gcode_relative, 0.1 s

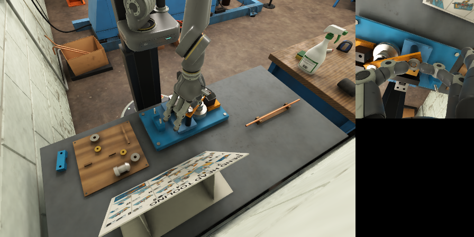R 584 -18 159, 4 2 -100, 26 -97 -1, 19, tips 0 -24 158, 30 100 173, 0 18 160, -30 100 174. Base. Camera 967 -287 729, -51 29 -81, 47 88 2

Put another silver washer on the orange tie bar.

G91 G1 X-0.1 Y0.3 Z-2.5 A0.0 B0.0 C0.0 S3.7
